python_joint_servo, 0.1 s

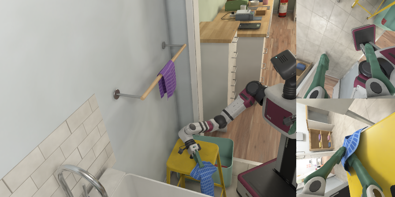R joints 50 11 64 72 -93 -156, 569 -43 677, 0 86 -52, 0 -52 -86, 2. L joints 16 147 99 -32 98 -170, 270 289 1012, 0 0 -100, 0 -100 0, 100. Torso joints 487. Camera 1024 827 1799, -21 -82 -54, -93 34 -15
right.servo_j([0.871, 0.195, 1.117, 1.257, -1.626, -2.722])
right.gripper.move(0.002)
left.servo_j([0.285, 2.559, 1.728, -0.551, 1.708, -2.969])
left.gripper.move(0.100)
torso.move(0.487)

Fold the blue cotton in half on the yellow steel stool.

right.servo_j([0.866, 0.265, 1.113, 1.306, -1.663, -2.735])
right.gripper.move(0.000)
left.servo_j([0.286, 2.560, 1.729, -0.550, 1.708, -2.969])
